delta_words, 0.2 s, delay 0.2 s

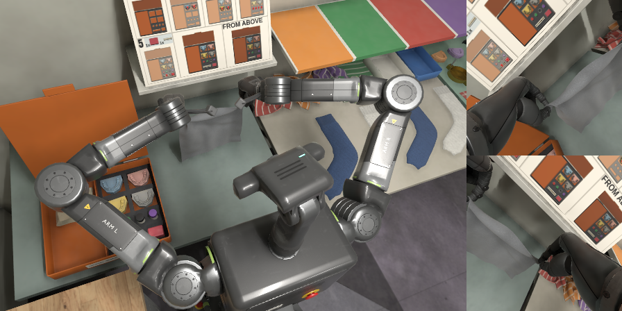R 96 840 704, -3 99 11, -47 -11 88, 0, tips 11 42 124, 18 50 125, 6 45 62, -10 43 56, -22 42 51. L -116 857 642, -4 99 10, 17 11 -98, 0, tips 16 -39 122, 17 -54 124, 7 -45 63, -10 -43 56, -22 -42 51. Base. Camera 1901, 6 86 51, 100 -7 0

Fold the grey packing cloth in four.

R right 3 down 29 near 9 tipnear 1t506512495i501488495m500500500r500500500l501499501 L right 2 down 33 near 4 tipnear 1t501494498i501506498m500500500r500501501l501501501 B500500500
